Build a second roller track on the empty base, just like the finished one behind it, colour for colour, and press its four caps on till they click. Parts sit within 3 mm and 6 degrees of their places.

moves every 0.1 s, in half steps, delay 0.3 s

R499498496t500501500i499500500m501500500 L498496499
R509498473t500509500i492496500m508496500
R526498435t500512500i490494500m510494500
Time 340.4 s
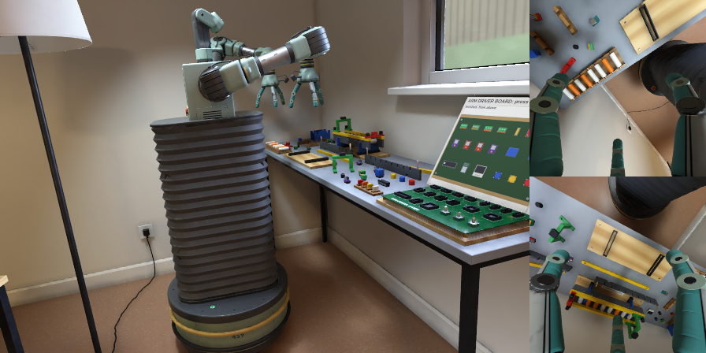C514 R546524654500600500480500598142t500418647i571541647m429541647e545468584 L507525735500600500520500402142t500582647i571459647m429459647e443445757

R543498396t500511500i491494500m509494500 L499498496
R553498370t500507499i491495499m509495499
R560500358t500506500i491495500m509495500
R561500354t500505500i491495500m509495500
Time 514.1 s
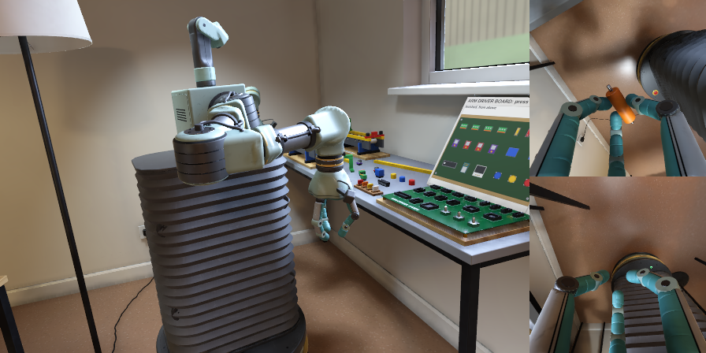C514 R530583444498600507403497526030t500477647i520512647m480512647e469526406 L483570650500600501540501408020t500521647i513490644m487490644e425516687

R498442501e500444500 L498442501e498442501
R498442501e500442500 L498442501e498442501
R498446499e500442500 L498444501e498440501
R498452499e500448500 L498452501e498446501
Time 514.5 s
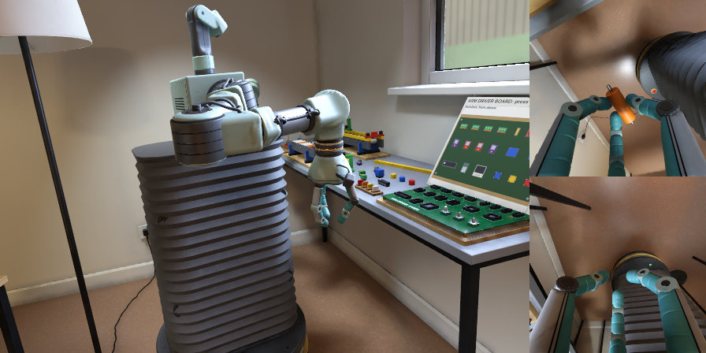C514 R530574444498600507403497526030t500477647i520512647m480512647e469518406 L484561650500600501540501408020t500521647i513490644m487490644e425507687

R498464499e500458500 L498462499e498458501
R498474501 L498474499e499472502
hold
hold
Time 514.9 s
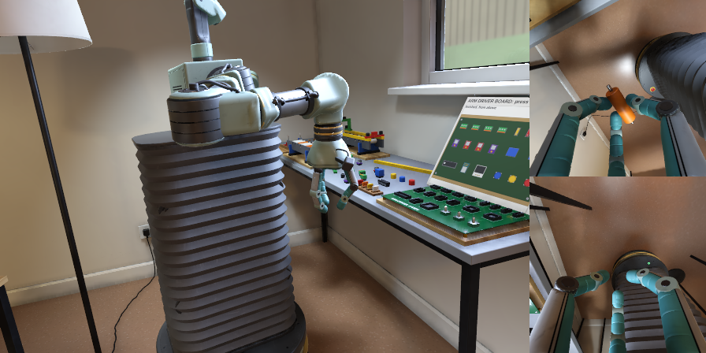C514 R530566444498600507403497526030t500477647i520512647m480512647e469509406 L484553650500600501540501408020t500521647i513490644m487490644e425498687

hold
hold
hold
B503505498
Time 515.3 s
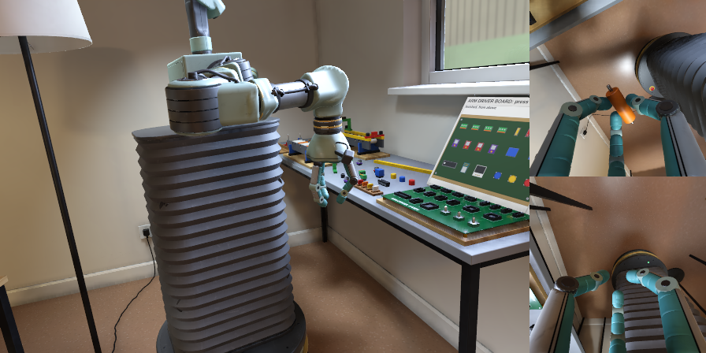C514 R530564444498600507403497526030t500477647i520512647m480512647e469505406 L483550650500600501540501408020t500521647i513490644m487490644e425495687

B508514496
R499496502 B515524493
B521533490
B527542487
L502500506498500501500 B531549484
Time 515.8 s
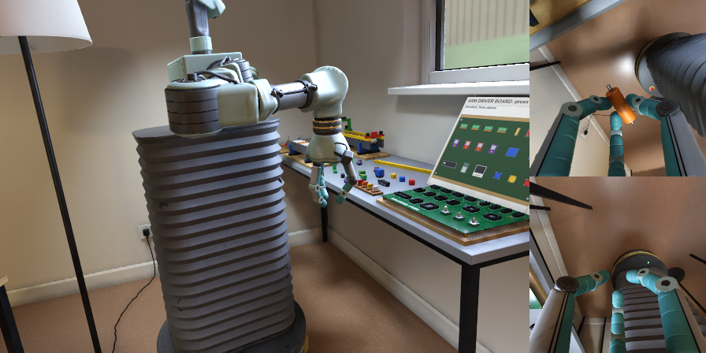C514 R529564445498600507404497526030t500477647i520512647m480512647e469505409 L484550651500600501539501408020t500521647i513490644m487490644e426495690

L501500502 B534554483
B536558482
B537559481
B537559481
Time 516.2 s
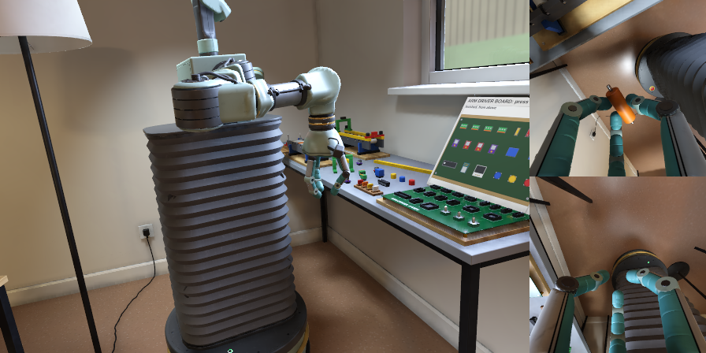C514 R529564462499600507404497529030t500477647i520512647m480512647e467505427 L491550670500600501536501407020t500521647i513490644m487490644e433495709

B536557482
B534554483
B530548485
B525540487
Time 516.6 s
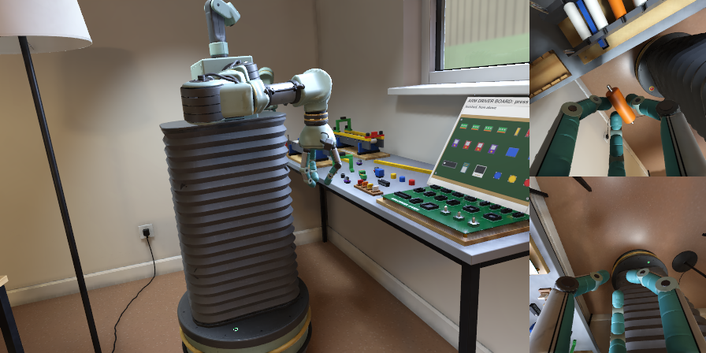C514 R529564486499600507406497535030t500477647i520512647m480512647e465505454 L503551695500600500531500405020t500521647i513490644m487490644e447495738

B520532490
B514523493
B508513496
hold
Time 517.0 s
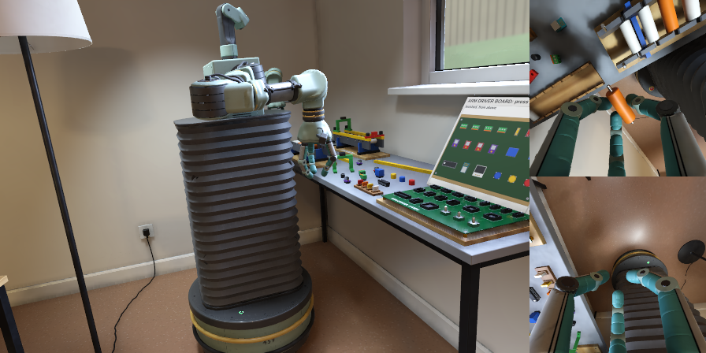C514 R531563506499600506408497539030t500477647i520512647m480512647e465505477 L513551717499600500527500404020t500521647i513490644m487490644e459495761

L498494494i501501500
hold
Li501503500
hold
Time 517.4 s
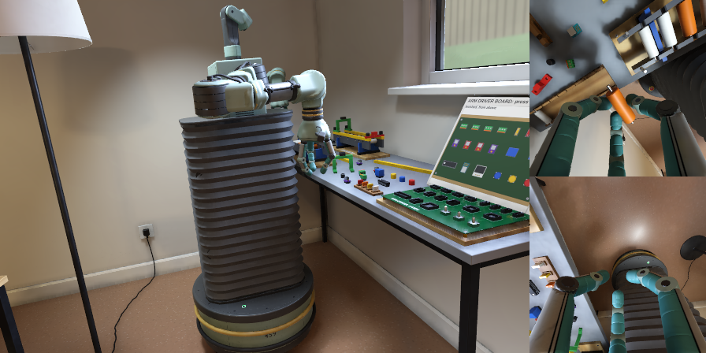C514 R531563512499600507408497540030t500477647i520512647m480512647e465505484 L516551723499600500525500403020t500521647i513490644m487490644e464495768

hold
hold
hold
hold
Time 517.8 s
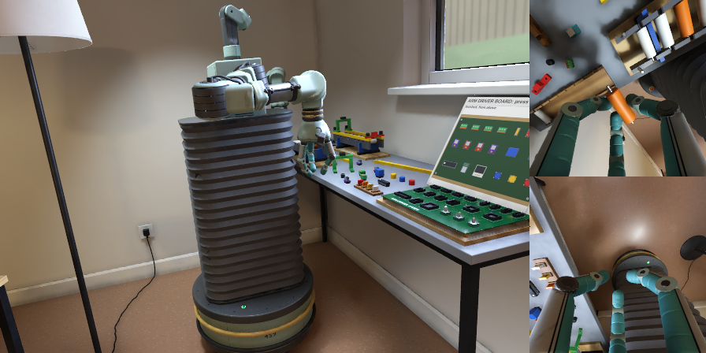C514 R531564512499600507408497540030t500477647i520512647m480512647e465505484 L516550722500600500525500403020t500521647i513489644m487489644e464495768

L511498472
L524498444
L539500411
L548500392
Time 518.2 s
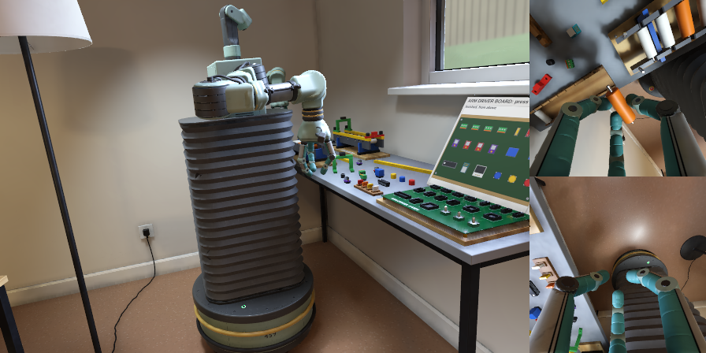C514 R531564512499600507408497540030t500477647i520512647m480512647e465505484 L516550722500600500525500403020t500521647i513489644m487489644e464495768

L554500376500498500500
L556502367
L558504360499498502500
L560506358
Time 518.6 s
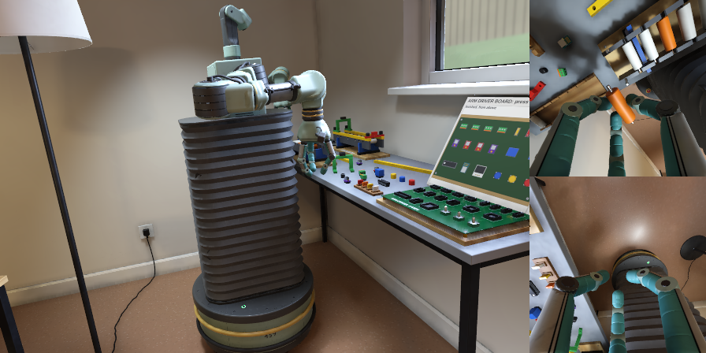C514 R531564512499600507408497540030t500477647i520512647m480512647e465505484 L521550712500600500525500403020t500521647i513489644m487489644e478496767

L560508358498498501500
L560512358498498501500
L558516360498496501500
L559522362
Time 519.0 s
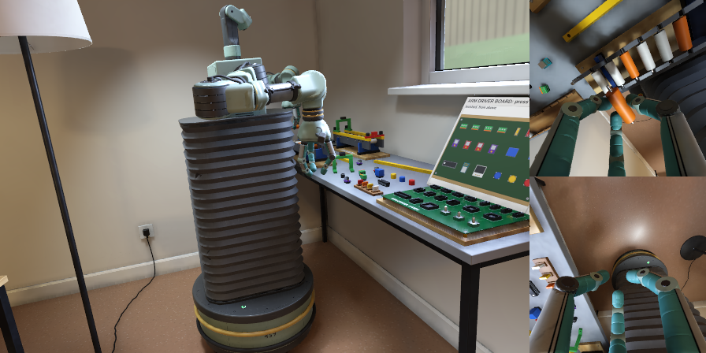C514 R531564512499600507408497540030t500477647i520512647m480512647e465505484 L530551692498600500526501403020t500521647i513489644m487489644e506499757

L558534367
L552546375
L540556402
L526560435
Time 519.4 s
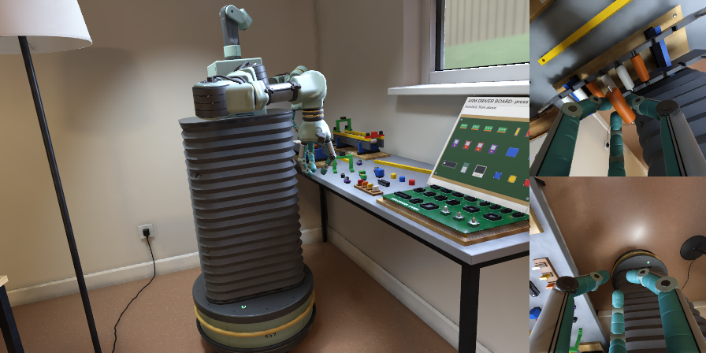C514 R531564512499600507408497540030t500477647i520512647m480512647e465505484 L540554671498600500528501404020t500521647i513489644m487489644e528502739

L512546466
L503528487
L499510496
hold
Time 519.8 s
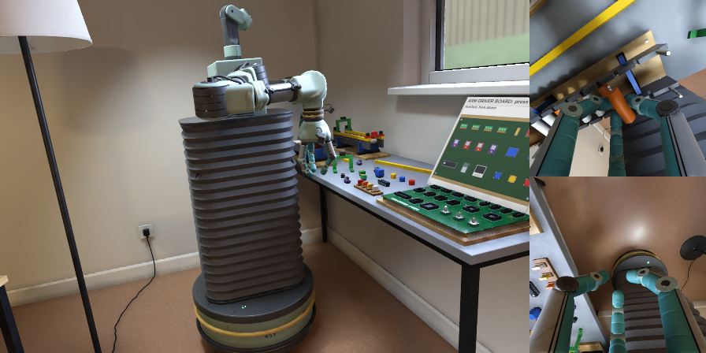C514 R531564511499600507408497540030t500477647i520512647m480512647e465505484 L547562654497600500528501404020t500521647i513489644m487489644e539507724

hold
hold
hold
hold
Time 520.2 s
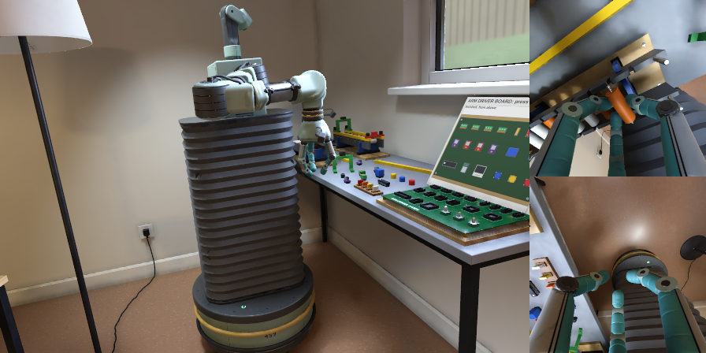C514 R531564512499600507408497540030t500477647i520512647m480512647e465505484 L548565652498600500528500404020t500521647i513489644m487489644e540510722

L497496503
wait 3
L499506502499498502500
L499514502
L499520502
L499520502
L499518502
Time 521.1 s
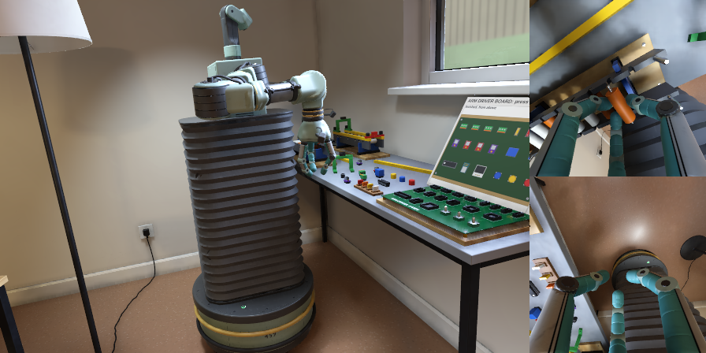C514 R531564512499600507408497540030t500477647i520512647m480512647e465505484 L548565652498600500528500404020t500521647i513489644m487489644e540510722

L499516502
hold
hold
hold
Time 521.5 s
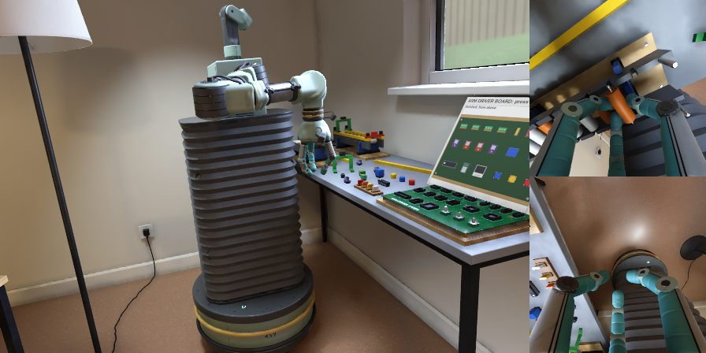C514 R531564512499600507408497540030t500477647i520512647m480512647e465505484 L548568653497600499529500404020t500521647i513489644m487489644e539512722

hold
Lt500498499i501501500m499501500
L498500501t500501500i500499500m499500500
Lt500502500i501499500m499499500
Lt500503500i503499500m497499500
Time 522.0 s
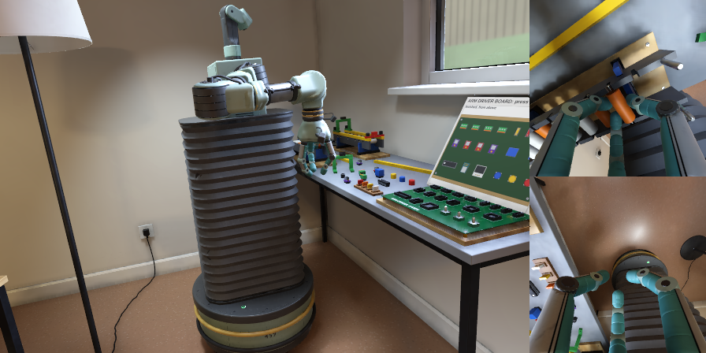C514 R531564512499600507408497540030t500477647i520512647m480512647e465505484 L548570653497600499529500404020t500521647i513490644m487489644e539513722

Lm497499500
hold
Lt500502500i504499501
hold
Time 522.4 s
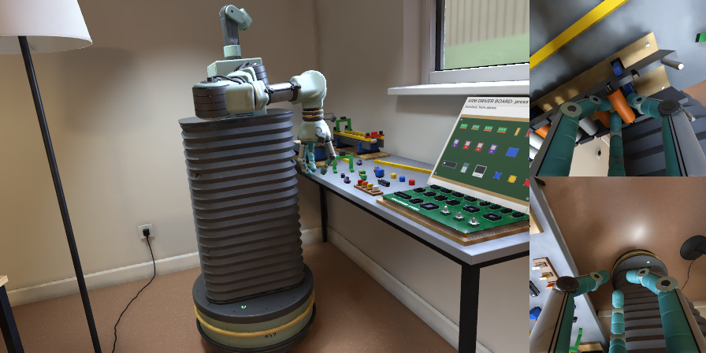C514 R531564512499600507408497540030t500477647i520512647m480512647e465505484 L548570653497600499529500404023t500523646i513489643m486488644e539513722

L499490502t500502501i505499502
L499472502t500502501
L495450512t500501501i505498502
L487430528i503499501m499500501e492462525
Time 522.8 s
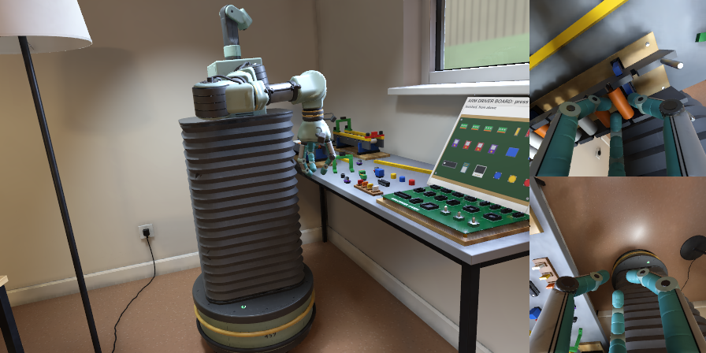C514 R531564512499600507408497540030t500477647i520512647m480512647e465505484 L548570653497600499529500404026t500525646i513489643m485488644e539513722

L478424558502500499500t500499500i502500501m497500502
L465428588i503500501m496500502
L458440615504500501500m496500502
L452454631504500501500
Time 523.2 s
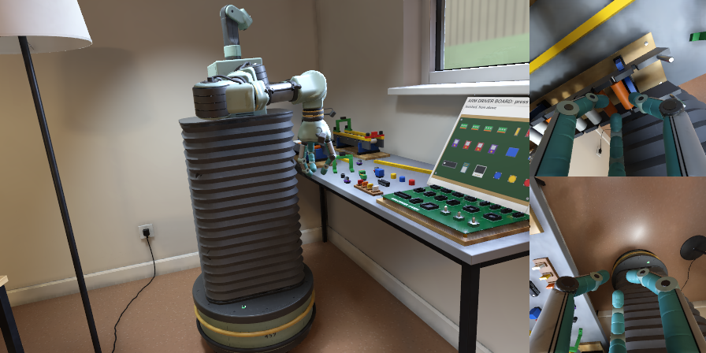C514 R531564512499600507408497540030t500477647i520512647m480512647e465505484 L547563655497600499529500404030t500526647i518487645m484488644e539510724

L450464638506500500500i502500501m498499501
L451474641506500500500
L449480642506502500500m499500500
L449484644506502500500m499500500
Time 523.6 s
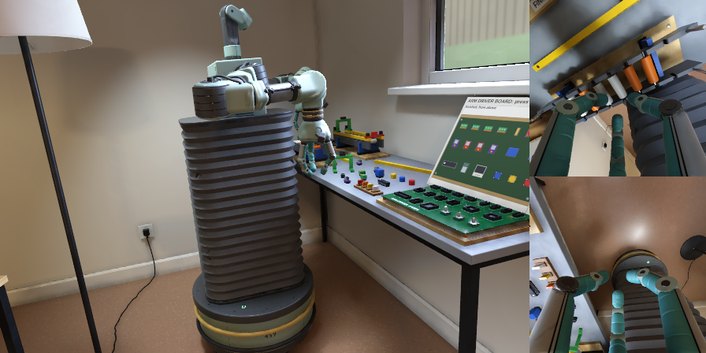C514 R531564512499600507408497540030t500477647i520512647m480512647e465505484 L542554671497600501529502404033t500526647i521487646m480488647e530502737

L447488644507502502500
L447492644507500502500
L449494644507500502500
L449496644506500500500
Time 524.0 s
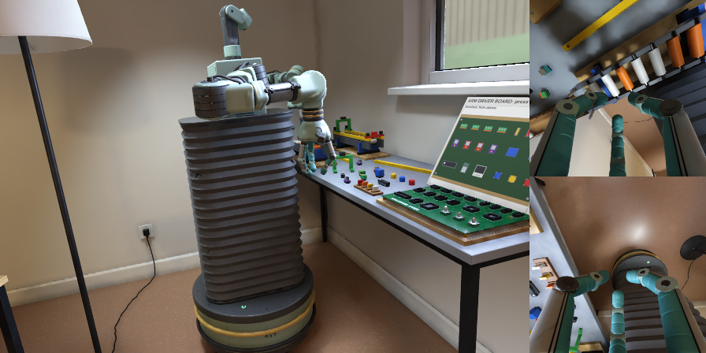C514 R531564512499600507408497540030t500477647i520512647m480512647e465505484 L534551693497600504528504404035t500526647i522487647m478487647e512497753

L449498644506500500500
L447500644506500500500
L447502644506500500500
L449502644508500500500
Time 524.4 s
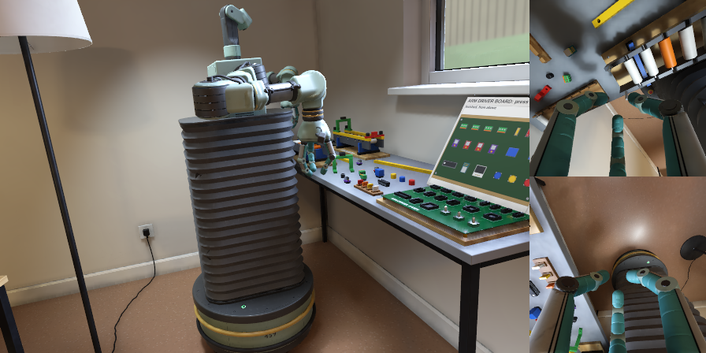C514 R531564512499600507408497540030t500477647i520512647m480512647e465505484 L527551715496600507528508404035t500526647i522487647m478487647e488493764

L449504644508502500500
L449506644508502500500
L449510642509502502500
L449514642
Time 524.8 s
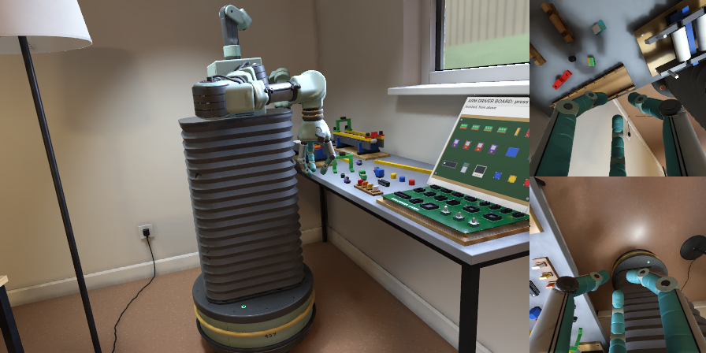C514 R531564512499600507408497540030t500477647i520512647m480512647e465505484 L520551736496599510528510405035t500526647i522487647m478487647e465493768

L449518642507500502500
L449522642506500500500
L449528642508500500500
L450536639
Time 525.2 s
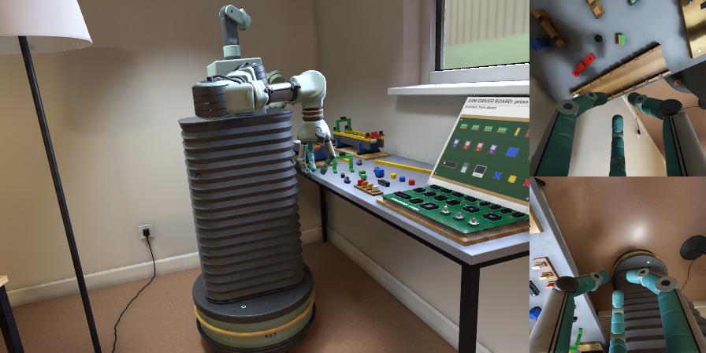C514 R531564512499600507408497540030t500477647i520512647m480512647e465505484 L512553758496599513527514405035t500526647i522487647m478487647e448495767

L452550633506500500500
L456568621506500500500
L462582599
L473590569
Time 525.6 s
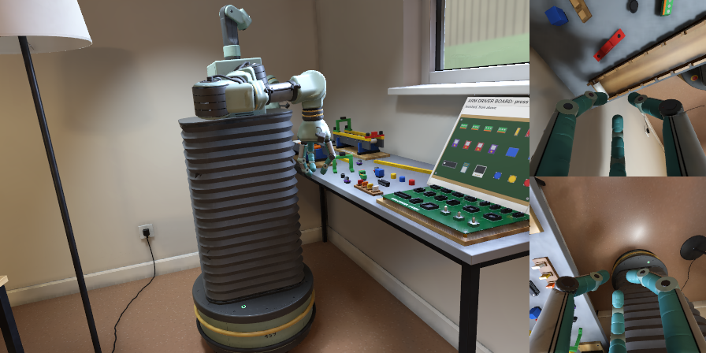C514 R531563512499600507408497540030t500477647i520512647m480512647e465505484 L505558780496599516527516405035t500526647i522487647m478487647e439495765

L484576540
L492550519
L496524507
hold
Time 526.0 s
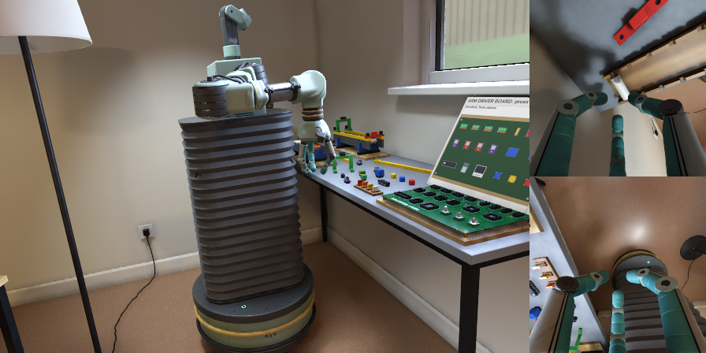C514 R531563512499600507408497540030t500477647i520512647m480512647e465505484 L500570794495598517527518405035t500526647i522487647m478487647e437496765

L498500499
hold
hold
hold
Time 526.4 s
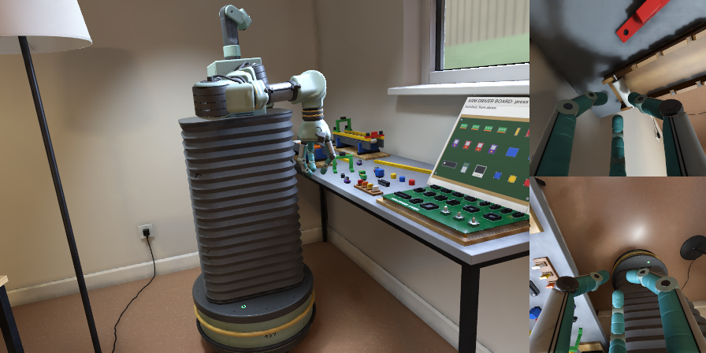C514 R531563512499600507408497540030t500477647i520512647m480512647e465505484 L500575796495598518527519406035t500526647i522487647m478487647e439496765

hold
L499496496
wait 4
L499512498502502499500t500497499i497502499m503502499
L501526498t500494498i493504498m506504498
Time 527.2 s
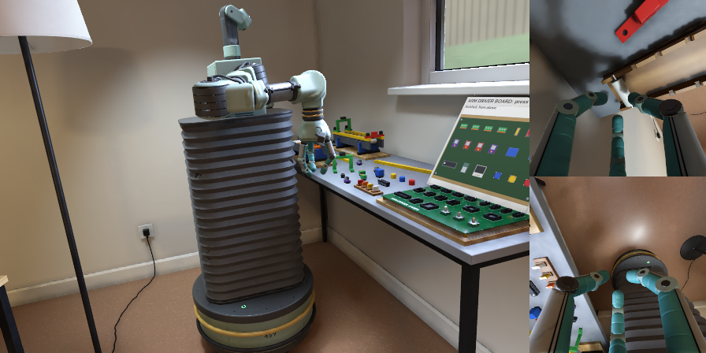C514 R531563512499600507408497540030t500477647i520512647m480512647e465505484 L500575796495598518527519406035t500526647i522487647m478487647e438496765

L501542498t500498499i497501499m502501499
L501546498500502500500t500496499i495503498m505503498
L501536498t500501501i502499501m498499501
hold
Lt500502501
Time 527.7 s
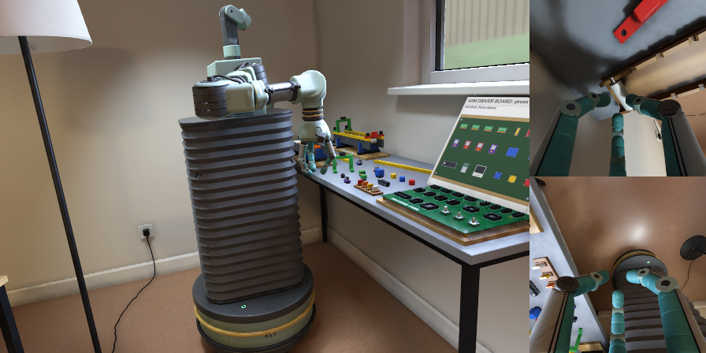C514 R531563512499600507408497540030t500477647i520512647m480512647e465505484 L500578796495598519526519405026t500521646i518490646m482490646e439497765

Li503499501
Lt500501500m498500501
hold
hold
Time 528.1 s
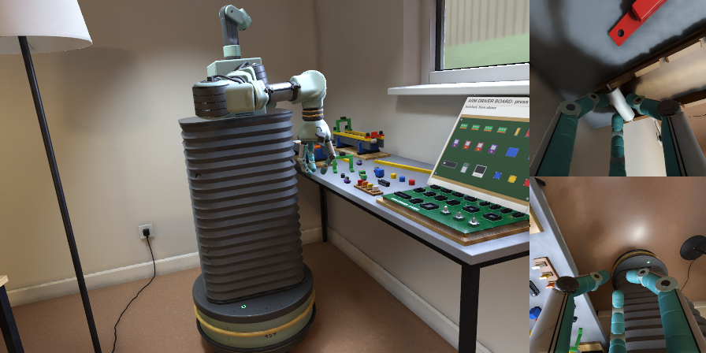C514 R531563512499600507408497540030t500477647i520512647m480512647e465505484 L500583796495598519526519405028t500522647i518488646m481489646e441497766

Li502501500
L498498499t500499500i500501500m501501500
L498500499t500496499i495504498m506504498
L499502498t500493497i490506496m510506495
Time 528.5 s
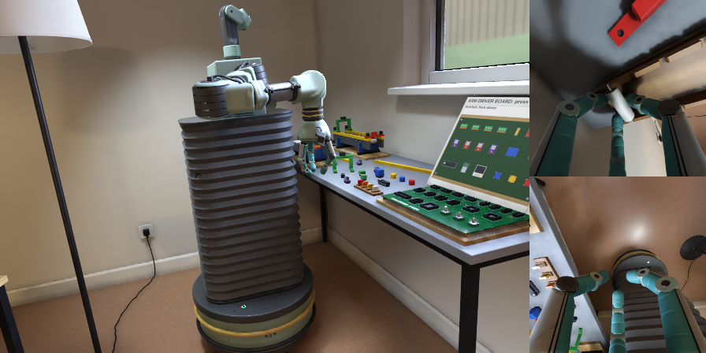C514 R531563512499600507408497540030t500477647i520512647m480512647e465505484 L500583796495598519526519405031t500523647i520488647m480488647e441497766

L499502498t500492497i489507495m511507495
L499502498
Lt500492497i495507497m505507497
hold
Lt500492497i496508498m504508498
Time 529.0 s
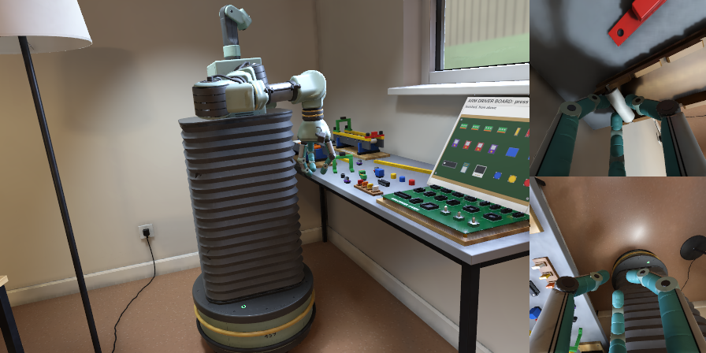C514 R531563512499600507408497540030t500477647i520512647m480512647e465505484 L500583796495598519526519405022t500521646i515489645m486489645e441497766

hold
hold
hold
L499482498t500493497i497508497m502508497
